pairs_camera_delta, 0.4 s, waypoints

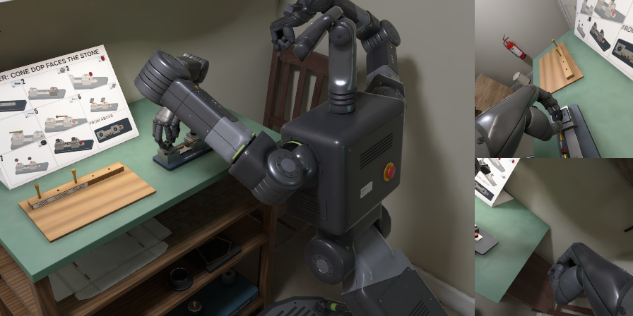R 133 -326 1503, -2 83 55, -72 -39 57, 0, tips 22 44 80, 18 48 125, 6 44 75, -10 40 66, -22 38 59. L -200 -48 1397, -1 84 55, 61 -43 67, 18, tips 15 -29 124, 24 -62 125, 6 -61 125, -10 -40 61, -21 -40 54. Camera 810, 2 -83 -55

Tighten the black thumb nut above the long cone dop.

R: position x=+0 y=+0 z=+0 rotation rx=-0.1 ry=-0.2 rz=+0.2 thumb thumb_x=+0 thumb_y=+0 thumb_z=+0 index index_x=+0 index_y=+1 index_z=+0 middle middle_x=+0 middle_y=-1 middle_z=+0 ring ring_x=+0 ring_y=+0 ring_z=+1 little little_x=+0 little_y=+0 little_z=+0 | L: position x=+0 y=+0 z=-1 rotation rx=-0.8 ry=+41.1 rz=+27.4 grip=-14 thumb thumb_x=+1 thumb_y=-13 thumb_z=-4 index index_x=-1 index_y=+7 index_z=-2 middle middle_x=+0 middle_y=+6 middle_z=-2 ring ring_x=+0 ring_y=+0 ring_z=-3 little little_x=+0 little_y=+0 little_z=-2
